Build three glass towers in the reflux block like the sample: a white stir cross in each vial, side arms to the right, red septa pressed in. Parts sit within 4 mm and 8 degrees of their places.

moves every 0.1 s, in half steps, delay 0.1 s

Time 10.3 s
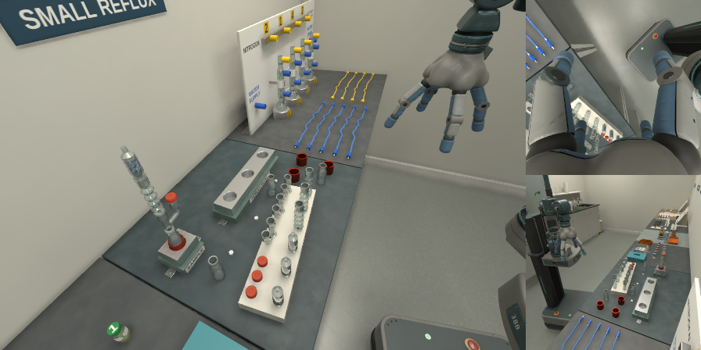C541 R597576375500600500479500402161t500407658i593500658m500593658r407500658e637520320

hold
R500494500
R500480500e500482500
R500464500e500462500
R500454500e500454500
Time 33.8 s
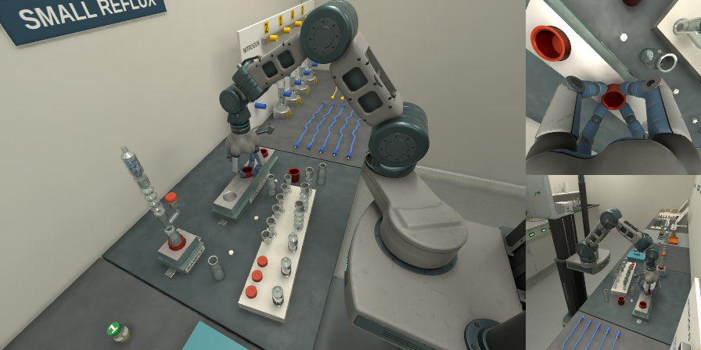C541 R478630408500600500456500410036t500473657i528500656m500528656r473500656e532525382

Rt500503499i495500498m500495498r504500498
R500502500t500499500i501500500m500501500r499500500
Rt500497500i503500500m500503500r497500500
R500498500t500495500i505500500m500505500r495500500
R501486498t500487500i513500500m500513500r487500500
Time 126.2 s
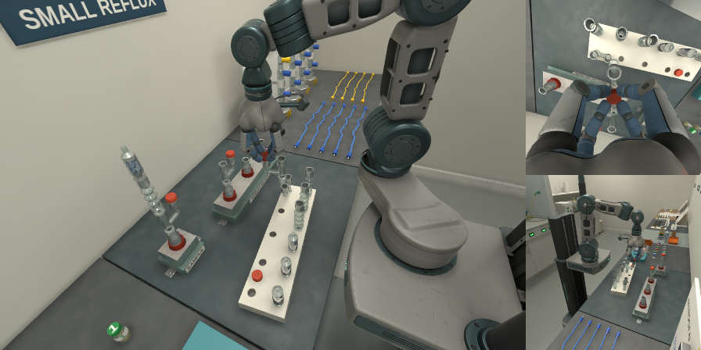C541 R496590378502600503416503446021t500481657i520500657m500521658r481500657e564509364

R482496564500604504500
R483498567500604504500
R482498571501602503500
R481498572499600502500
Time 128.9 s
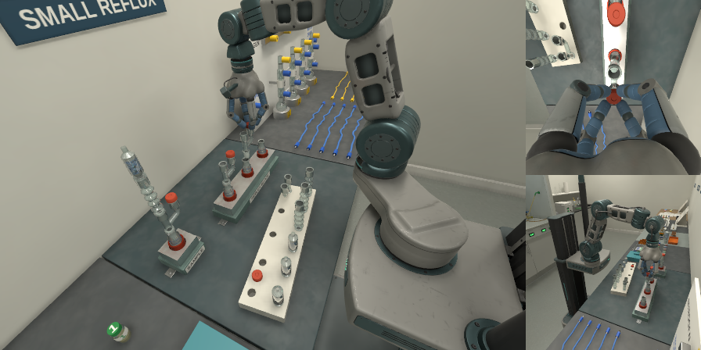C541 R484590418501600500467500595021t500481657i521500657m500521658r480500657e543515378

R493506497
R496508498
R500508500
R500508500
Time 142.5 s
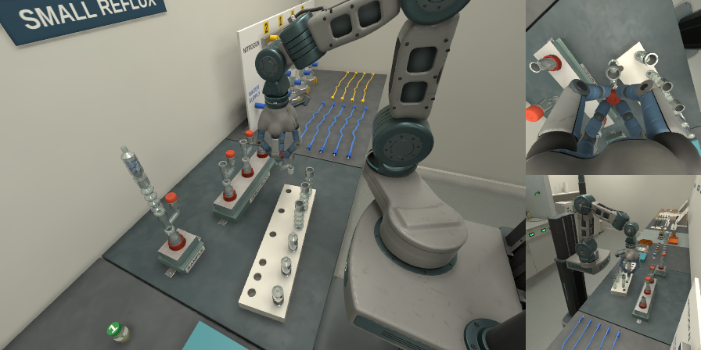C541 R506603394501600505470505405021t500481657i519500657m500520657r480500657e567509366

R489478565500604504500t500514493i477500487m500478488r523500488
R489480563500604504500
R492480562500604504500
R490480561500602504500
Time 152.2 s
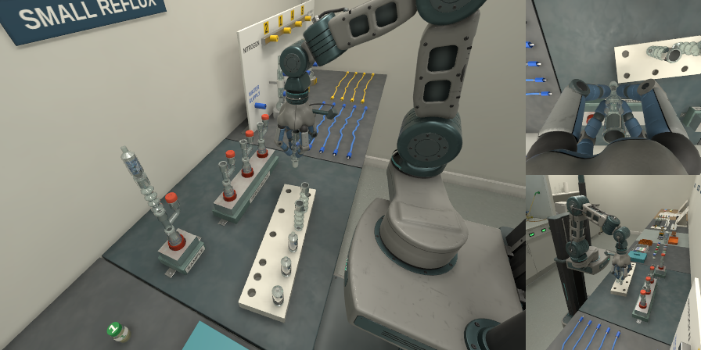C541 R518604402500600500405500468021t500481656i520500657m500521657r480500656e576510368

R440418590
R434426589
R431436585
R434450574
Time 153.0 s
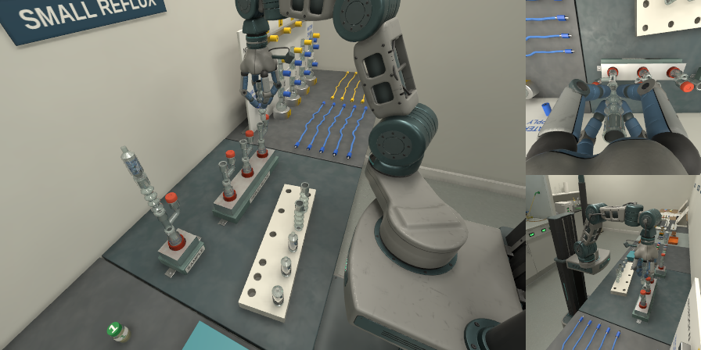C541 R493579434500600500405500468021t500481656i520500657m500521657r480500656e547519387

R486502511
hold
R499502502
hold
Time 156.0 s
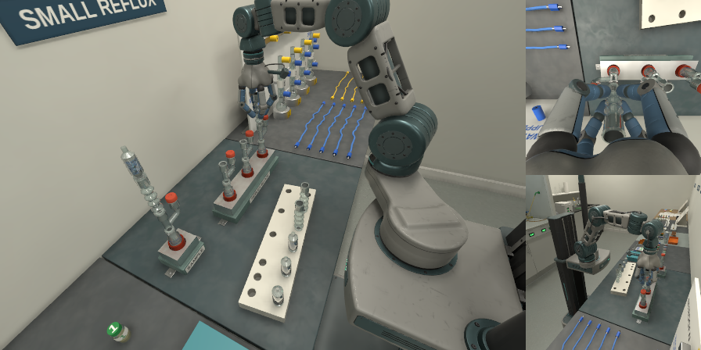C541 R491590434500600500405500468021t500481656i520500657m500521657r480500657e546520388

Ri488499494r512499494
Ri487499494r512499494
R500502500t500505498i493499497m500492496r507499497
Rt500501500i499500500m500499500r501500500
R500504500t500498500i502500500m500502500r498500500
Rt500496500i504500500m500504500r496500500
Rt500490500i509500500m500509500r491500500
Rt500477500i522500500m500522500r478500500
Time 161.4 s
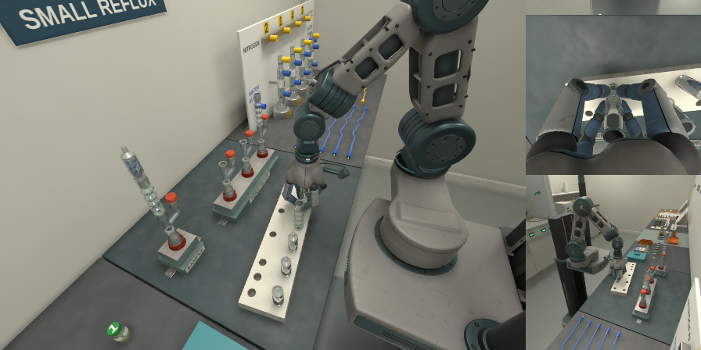C541 R522631369500600500405500468021t500480656i520500656m500520656r480500656e570512364

R499472502t500505498i493500497m500492496r506500497
R489452510
R475436522
R456422540i491500496m500490495r508500496
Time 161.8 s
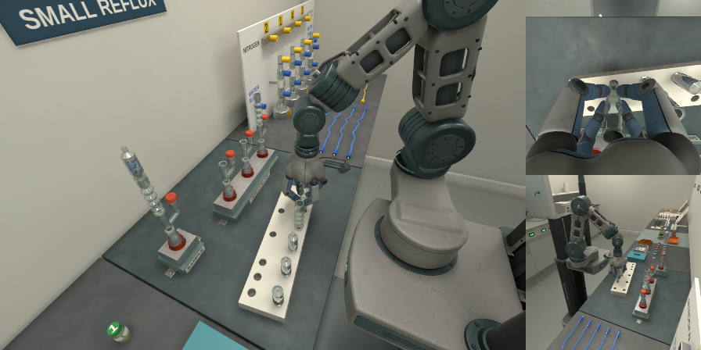C541 R522625370500600500405500468022t500480656i520500656m500520657r479500656e574511363

R440414556t500507497i490500495m500488495r510500496
R433410567t500508496i488500494m500487494r511500495
R432410568
R431412568
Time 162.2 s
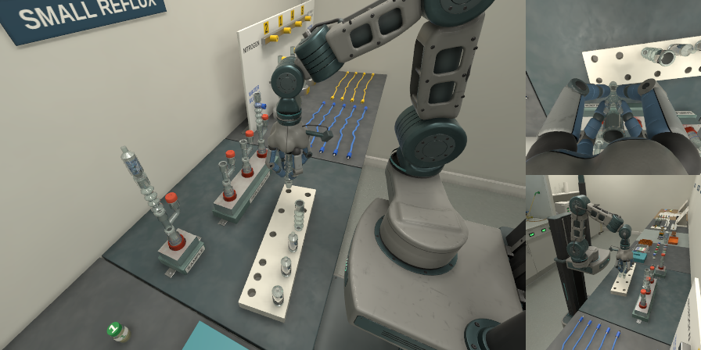C541 R510607381500600500405500468022t500480656i520500656m500520656r480500656e573510365

R426414568t500507497
R422422566
R421432564
R426446557
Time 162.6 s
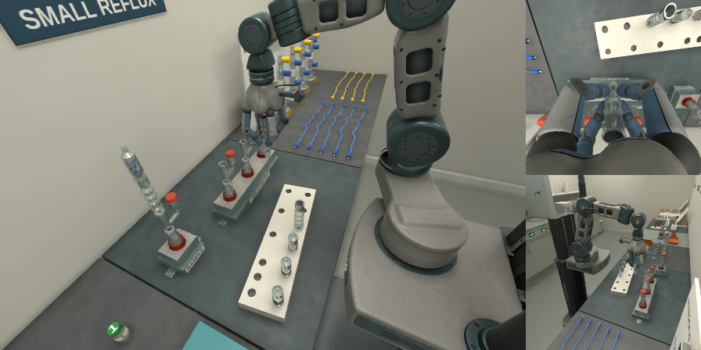C541 R495589396500600499405500468021t500480656i520500656m500520656r480500656e562512371

R434462550
R448476538
R459488528
R473496516
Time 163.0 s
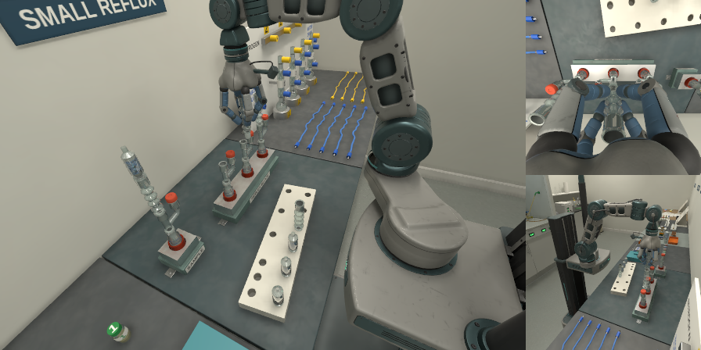C541 R481580406500600499405500468021t500480656i520500656m500520656r480500656e547515376

R485502509
R495504502
R500504500
Rt500504498i493499497m500491496r506499497
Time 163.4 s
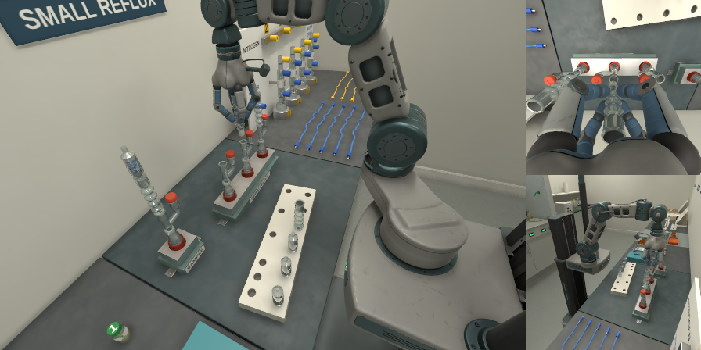C541 R478580409500600500405500468021t500480656i520500656m500520656r480500656e543517378

R500502500
hold
R500502500t500505498i493499497
hold
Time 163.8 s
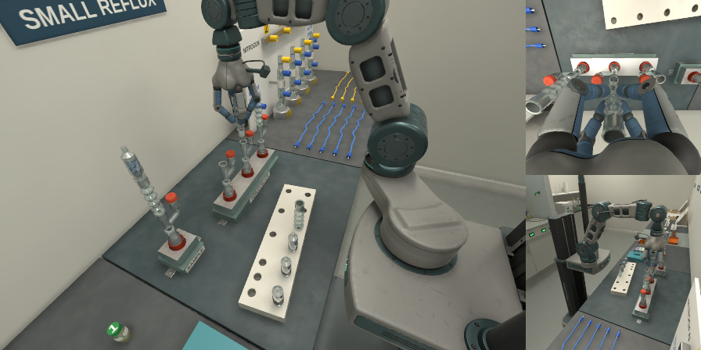C541 R478580409500600500405500468022t500479656i520500656m500520656r479500656e543517377

hold
R500500500
hold
R500498500
R500488500
R500478500
R500474500
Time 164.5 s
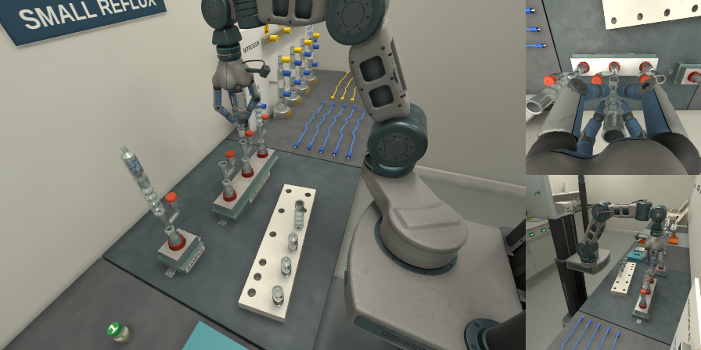C541 R478579409500600500405500468022t500479656i520500656m500520656r479500656e543517377

R500474500
R500474500
R501474498e498506504
R500474500e496508505
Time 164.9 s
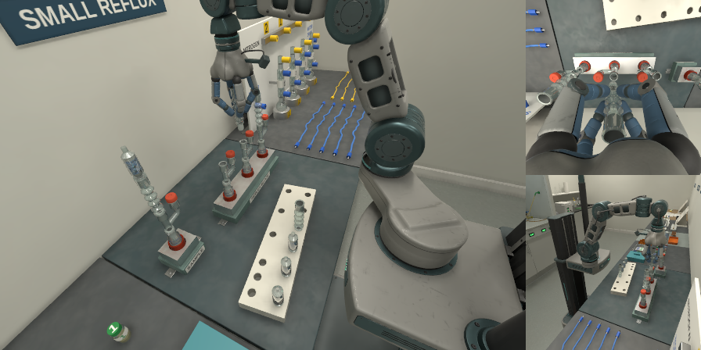C541 R478574409500600500405500468022t500479656i520500656m500520656r479500656e542516377

R500476500i493499497m499491496r507499498e495502502
R498484499i493499497m499491496r506499498
Ri493499497m499491496r507499497
Ri493499497m499491496r507499497
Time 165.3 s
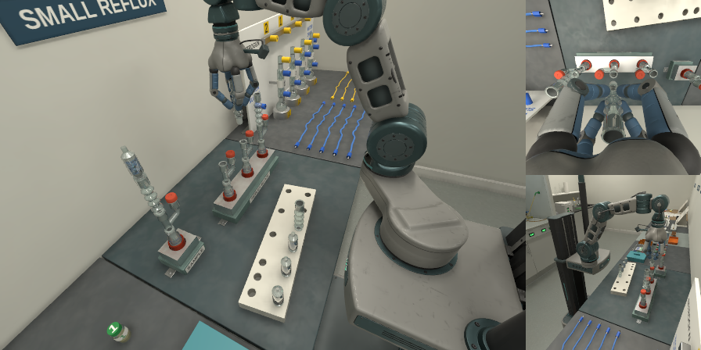C541 R478569409500600500405500468022t500479656i520500656m500520656r479500656e542517378

Ri493499497m499491496r507499497
Ri493499497m499491496r507499497
Ri493499497m499491496r507499497
Ri493499497m499491496r507499497
Ri493499497m499491496r507499497
R500502500i493499497m499491496r507499497
R502514501i493499497m499491496r507499497
R501528498i493498497m499491496r507498497
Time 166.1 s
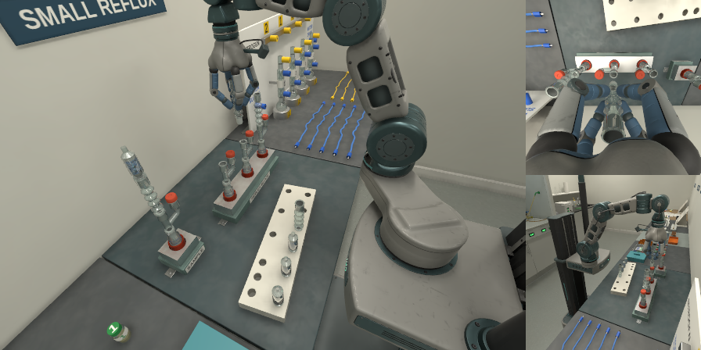C541 R478569409500600500405500468022t500479656i520500656m500520656r479500656e542517378

R500538500i493498497m499491496r507498497e502490490
R500540500i493498497m499491496r507498497e501490492
R498532499i492498497m499491496r508498497
R502522501t500506498i490498496m499489495r509498496
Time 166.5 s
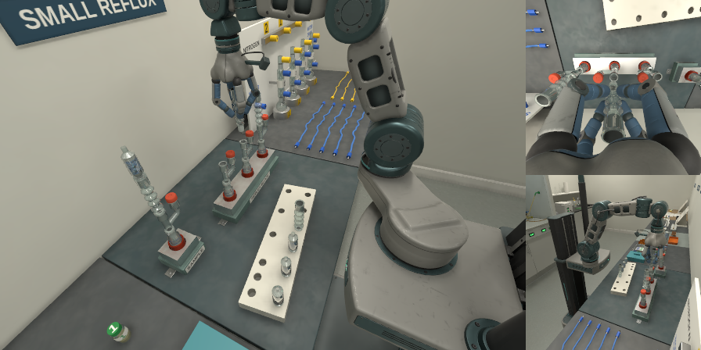C541 R478577409500600500405500468022t500479656i520500656m500520656r479500656e542516377

R502512501i492498497m499491496r507498497
Rt500505498i493498497m499492496r507498497
R498502499i493498497m499491496r507498497
R500502500i493498496m499491496r507498497
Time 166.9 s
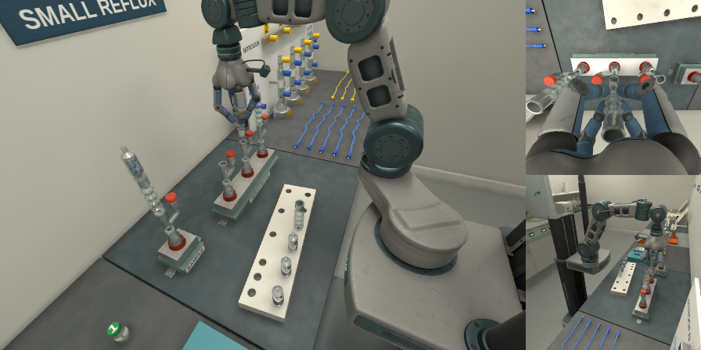C541 R478580409500600500405500468022t500479656i520500657m500520657r479500656e542516377

R500502500i493498496m499491496r507498497
R500502500i493498497m499491496r507498497
Ri493498497m499491496r507498497
Ri493498497m499491496r507498497
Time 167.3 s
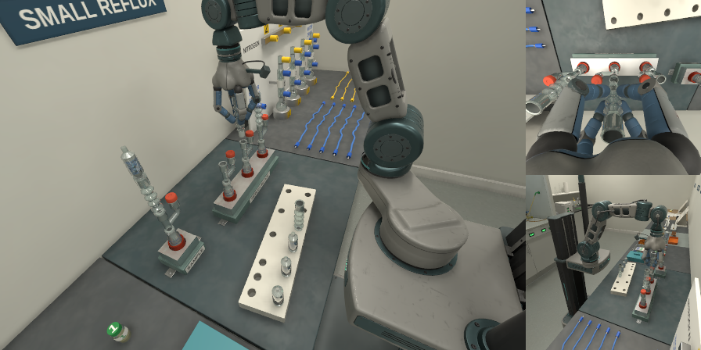C541 R478580409500600500405500468022t500479656i521500656m500520657r479500656e542516377

Ri492498497m499492496r507498497
Ri493498497m499492496r507498497
Ri493498497m499492496r507498497
R501504498i493498497m499491496r507498497
R501510498i493498497m499491496r507498497
R501512498i493498497m499492496r507498497
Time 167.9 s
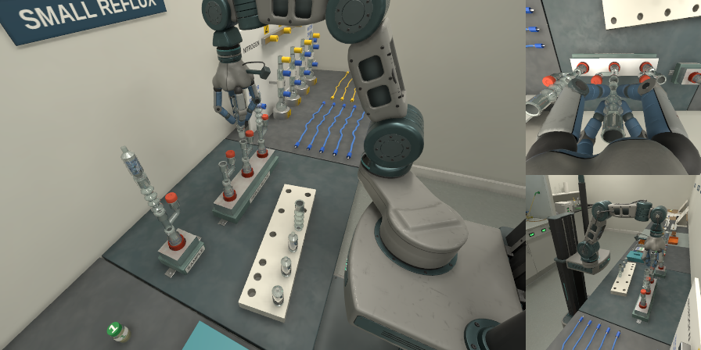C541 R478581409500600500405500468022t500479656i521500656m500520656r479500656e543516377

R503510499i493498497m499492496r507498497
R503510499i493498497r507498497
R500510500i493498497m499492497r507498497
R500512500i493498497m499492497r507498497
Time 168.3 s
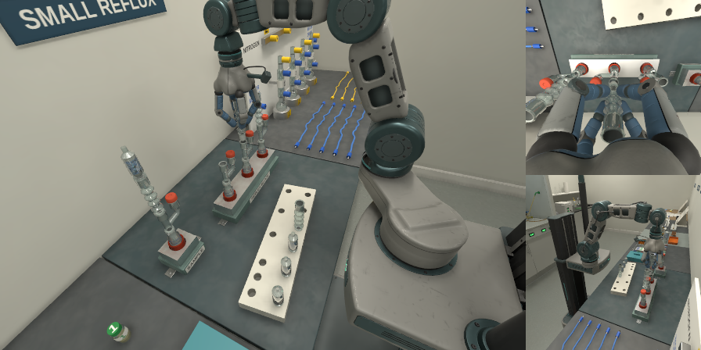C541 R478584408500600500405500468022t500479656i521500656m500520656r479500656e543516377

R500512500i493498497m499492497r507498497
R500510500i493498497m499491496r507498497
R500510500i493498497m499491496r507498497
R501510498i493498497m499491496r507498497
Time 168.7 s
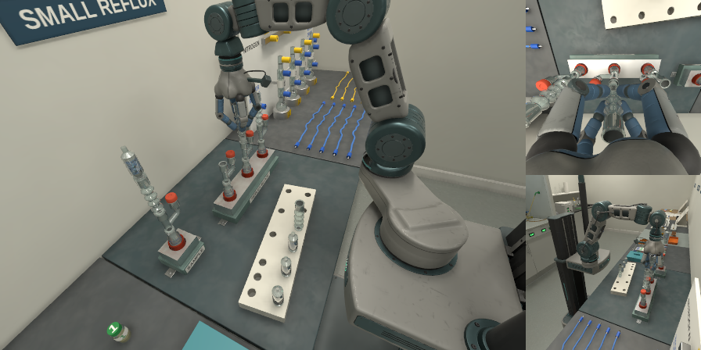C541 R478586408500600500405500468022t500480656i521500656m500520657r479500656e543516377

R502510496i493498497m499491496r507498497
R499510497i493498497m499492496r507498497
R497510497i493498497m499492496r507498497
R499512497i493498497m499492496r507498497
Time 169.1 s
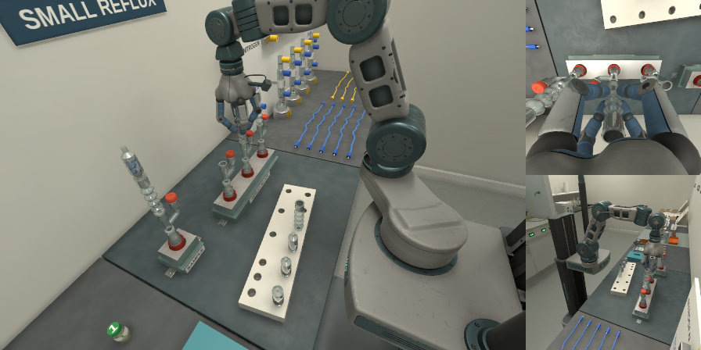C541 R478588408500600500405500468022t500480656i521500656m500520657r479500656e543516377

R501512498i493498497m499492496r507498497
R500508500i493498497r507498497
R500504500i493498497r507498497
Ri493498497m499492497r507498497
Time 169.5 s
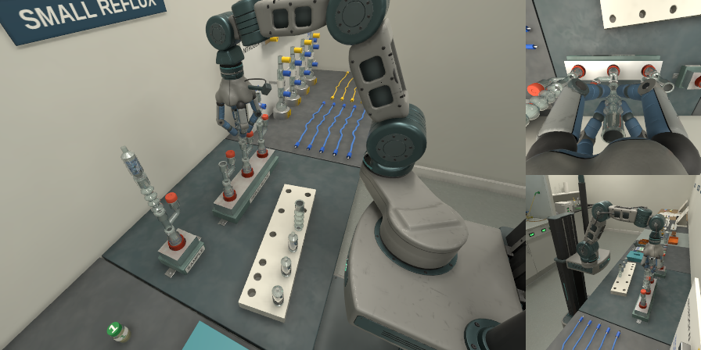C541 R478590408500600500405500468022t500480656i521500656m500520656r480500656e543517377

Rt500506497i492498496m499491496r508498496
Rt500507497i490498496m499489495r509498496
Rt500504499i495499498m500494498r505499498
R500502500t500501500i499500500m500499500r501500500
R500504500t500498500i502500500m500502500r498500500
Rt500496500i504500500m500504500r496500500
Rt500490500i510500500m500510500r490500500
Rt500478500i522500500m500522500r477500500
Rt500479501i522500501m500522501r478500501
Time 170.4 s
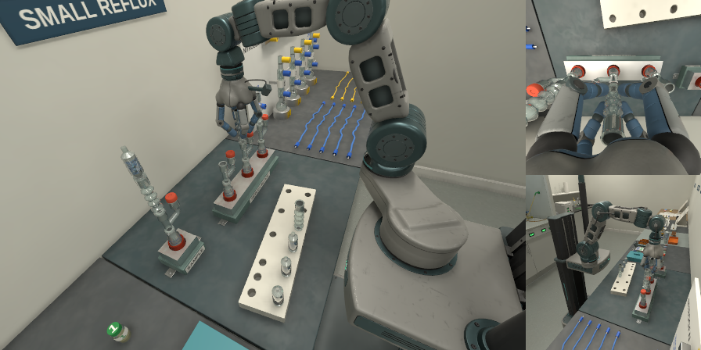C541 R478591408500600500405500468032t500475657i525500657m500525657r475500656e543517377

hold
hold
Rt500498500m500503500
hold
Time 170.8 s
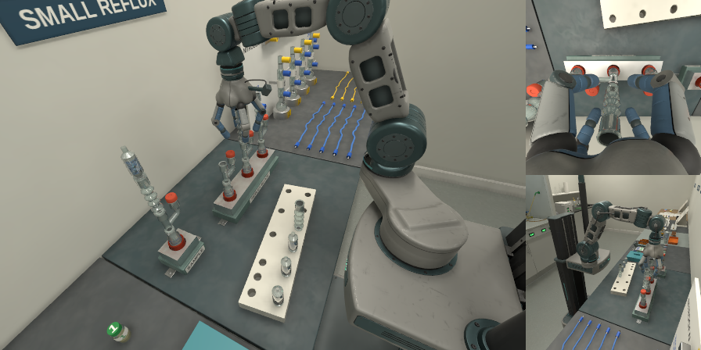C541 R478591408500600500405500468074t500454658i546500657m500546658r454500657e543517377

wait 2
R500498500
R503496497
R511492494
R528486486
R550478476
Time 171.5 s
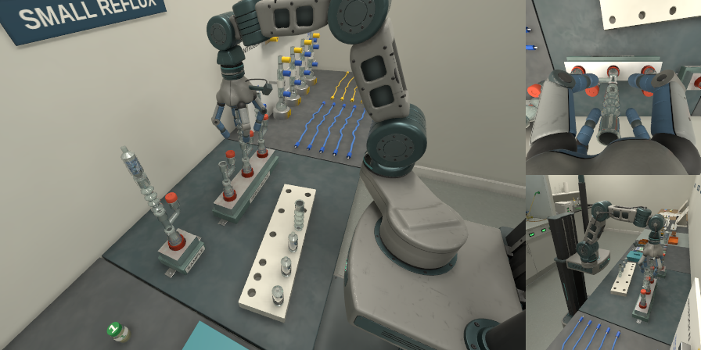C541 R479590407500600500405500468075t500453657i546500658m500547658r453500657e544516376

R568480460
R576498442
R573520425
R564536410
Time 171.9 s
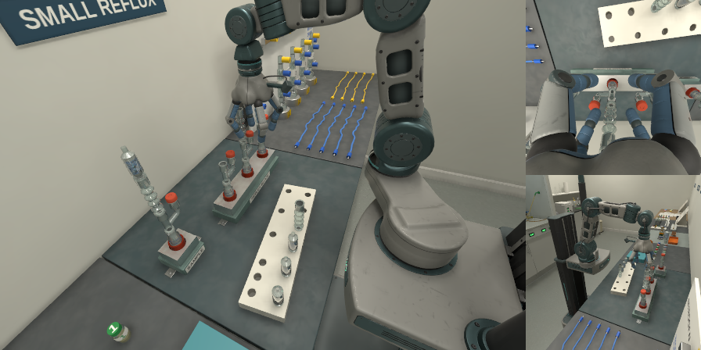C541 R492587399499600500405500468075t500453657i546500658m500547658r453500657e558511371

R557542401
R550546397
R547546398
R545544404
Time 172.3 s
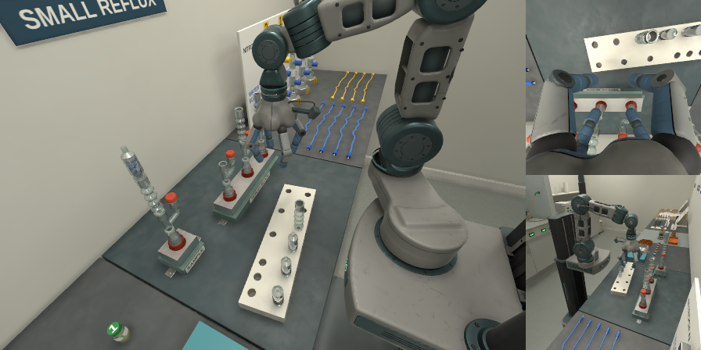C541 R505596378499600501405500468075t500453657i547500658m500547658r453500657e573509364

R541540413
R534534428
R525526443
R519518458
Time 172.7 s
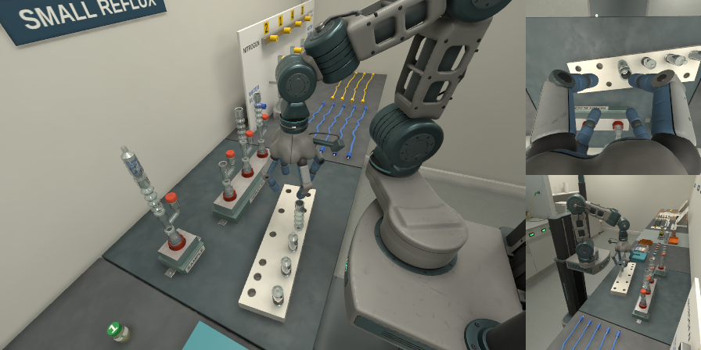C541 R514605360499600501405500468075t500453657i547500658m500547658r453500657e579509364

R513512471
R507506484
R503504493
hold
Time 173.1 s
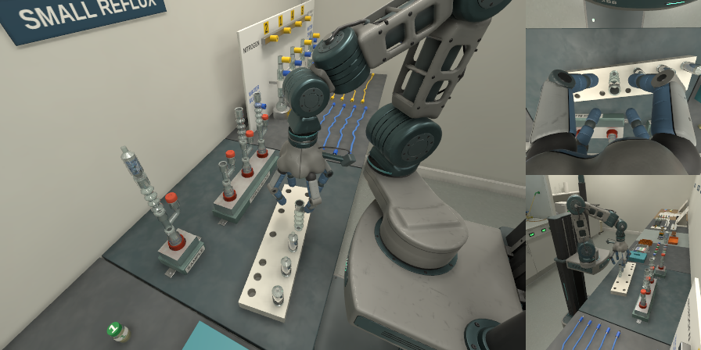C541 R517608353500600500405500468075t500453657i547500658m500547658r453500657e580509365

R501502498
R498502499
hold
hold
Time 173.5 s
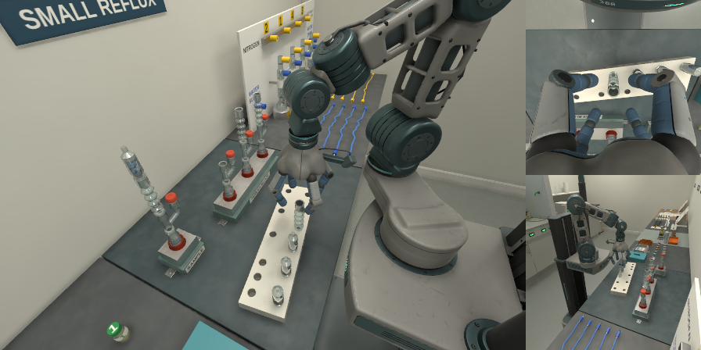C541 R517608353500600500405500468075t500453657i547500658m500547658r453500657e579509365

R500500500
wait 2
R500532500t500511500i489500500m500489500r510500500e480496487
R499566502t500512500i488500500m500488500r511500500e458498481
R501588503t500512500i488500500m500487500r512500500e443508481
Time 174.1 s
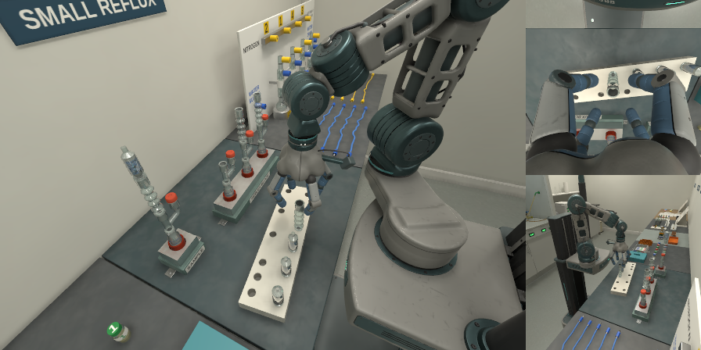C541 R517613353500600500405500468065t500459658i542500658m500542658r458500657e575509363

R499594502t500512500i488500500m500487500r512500500e437514483
R500574500t500512500i488500500m500487500r511500500e447514487
R501544498t500512500i488500500m500487500r512500500
R502518501t500512500i487500500m500487500r512500500
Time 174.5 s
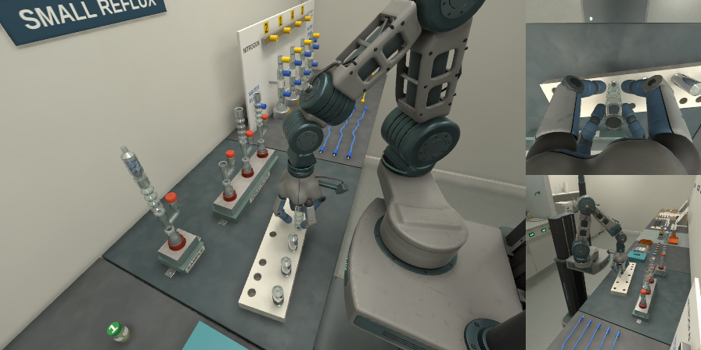C541 R517630353500600500405500468034t500474658i527500658m500527658r472500657e564511360

Rt500505500i494500500m500494500r511500500
R500500500500500500500t500500499m500499499r505500500
Rt500504498i495500497m500493497r503500498
Rt500509496i488500494m500487494r508500495
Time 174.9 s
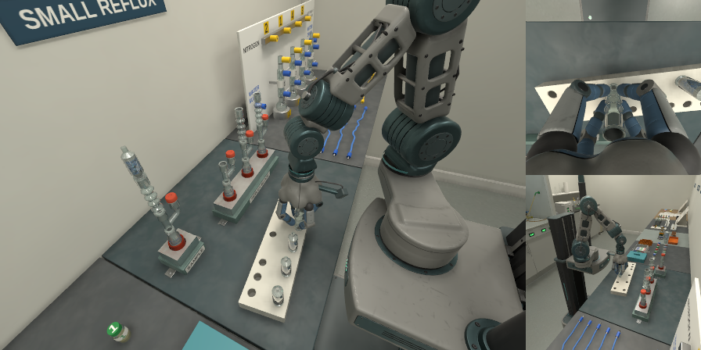C541 R517631353500600500405500468024t500479658i522500659m500522659r479500658e563511360

Rt500512495i483500492m500482492r514500493
Rt500512495i483500492m500482491r515500492
R500498500
R500486500
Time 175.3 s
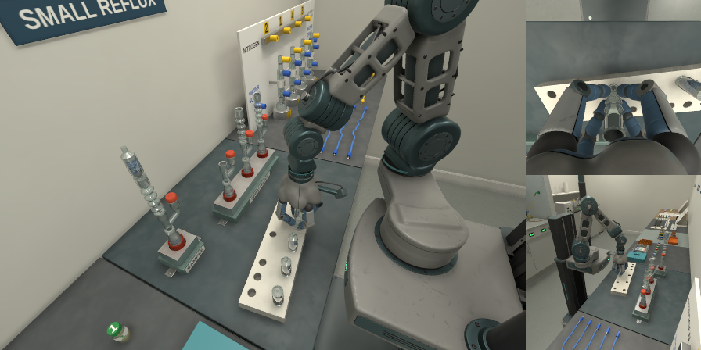C541 R517632353500600500405500468021t500481658i520500658m500520658r480500657e563511360

R497472501r514500493
R488452508
R471436516
R448422529
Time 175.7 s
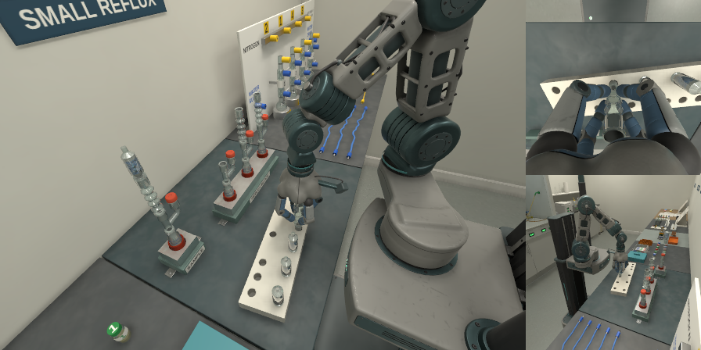C541 R516626353500600500405500468021t500481658i520500658m500520658r480500657e567510361

R428414540
R419410545
R418410547
R415410548
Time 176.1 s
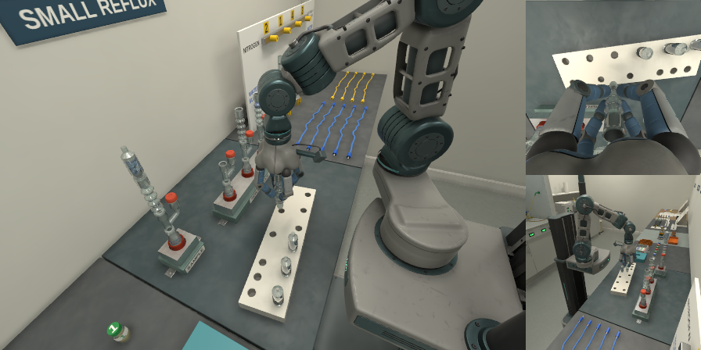C541 R502607361500600500405500468021t500481658i520500658m500520658r480500657e567510363

R413414549
R410422550
R409432547
R418448542
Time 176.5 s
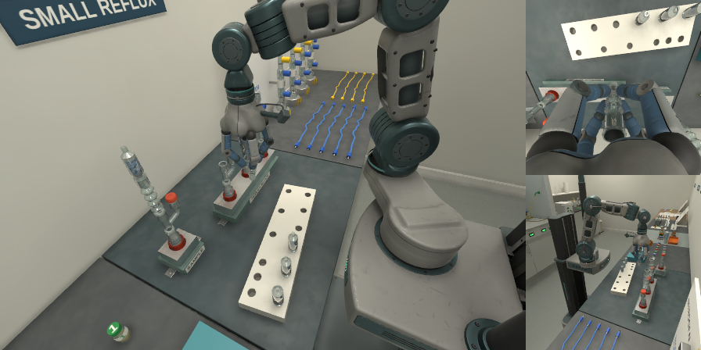C541 R484589371500600500405500468021t500481658i520500658m500520658r480500657e555511365

R427462536
R443476529
R457488523
R472496514
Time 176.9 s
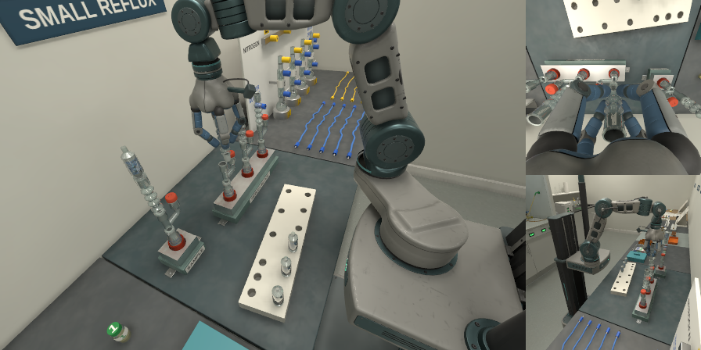C541 R469580379501600500405500467021t500481658i520500658m500520658r480500657e539514368

R486502507
R495504502
hold
R501502498
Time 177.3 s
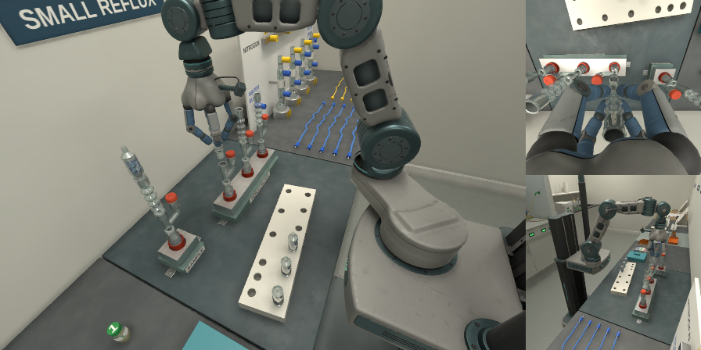C541 R465580382500600500405500468021t500481658i520500658m500520658r480500657e535516368

R501504498
hold
R500502500
hold
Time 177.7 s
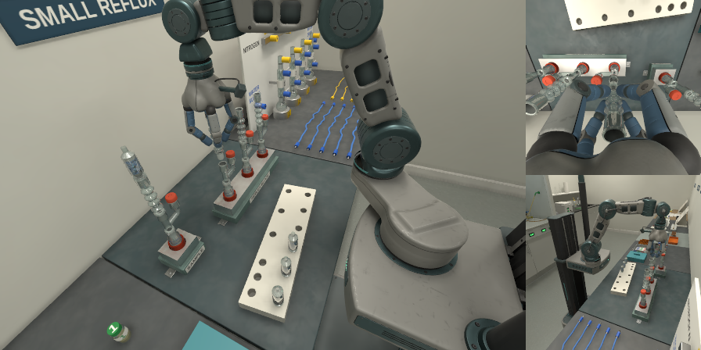C541 R465580381500600500405500468021t500481658i520500658m500520658r480500657e536516368

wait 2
R500504500
R500510500
R502512501
R503510499
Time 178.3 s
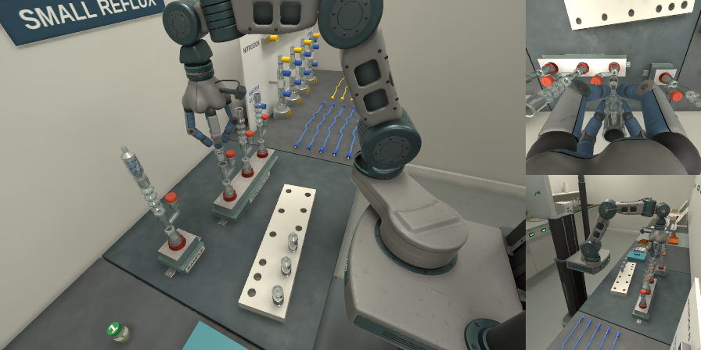C541 R465581381500600500405500468021t500481658i520500658m500520658r480500657e536516368

R503510499
R501512498
R500512500
R500510500
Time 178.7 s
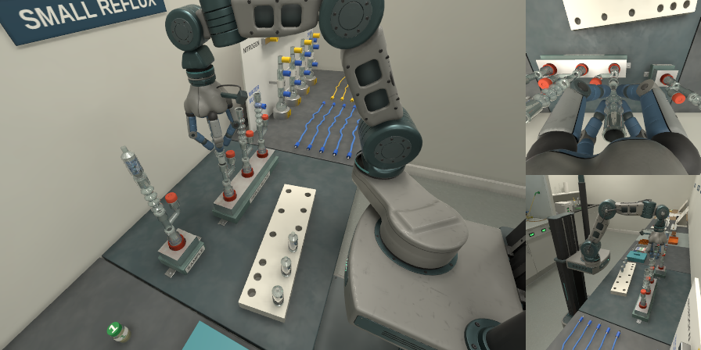C541 R465584381500600500405500468021t500481658i520500658m500520658r480500657e536516368

R500510500
R500512500m501482492
R501512498m501483492
R499510497m501483492
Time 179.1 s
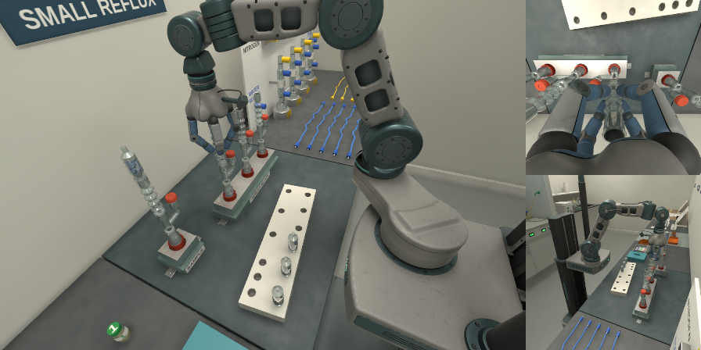C541 R465587381500600500405500468021t500481658i520500658m500520658r480500657e536516368

R497508497m501482492
R497510497m501482492
R499510497m501482492
R501510498m501482491
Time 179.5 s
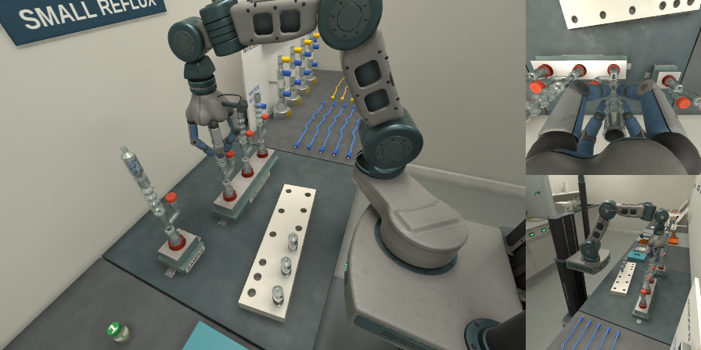C541 R465589381500600500405500468021t500481658i520500658m500520658r480500657e535516368

R502508501m501482491
Rm501482491
Rm501483492
Rm502483492
